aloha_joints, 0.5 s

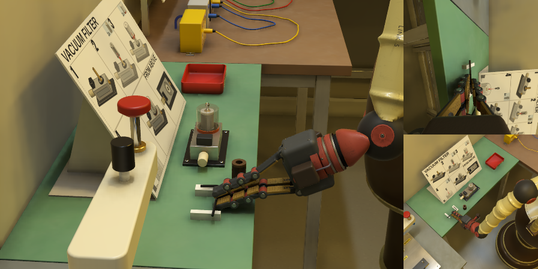R joints -78 13 77 67 -102 56 65, 372 529 25, 87 21 -44, 43 10 90, 4. Torso joints 252. Camera 76 1458 616, 31 -84 -44, -94 -33 -1
[-1.364, 0.226, 1.337, 1.167, -1.785, 0.984, 1.130, 0.03, 0.252]

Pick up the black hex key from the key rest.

[-1.365, 0.209, 1.333, 1.180, -1.780, 0.982, 1.121, 0.00, 0.252]
